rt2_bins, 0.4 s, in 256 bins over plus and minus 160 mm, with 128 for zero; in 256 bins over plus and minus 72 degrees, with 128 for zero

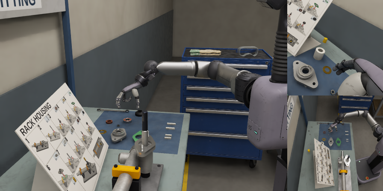R 499 -397 107, 9 38 -92, 99 -12 5, 68, tips 12 -1 105, 20 79 105, 6 79 105, -8 34 56. Base. Camera 593 850 572, -12 -94 -31, -99 13 -1

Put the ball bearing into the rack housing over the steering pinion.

0 127 95 108 138 128 105 36 128 127 128 128 129 128 128 129 128 128 128 128 128 128 128
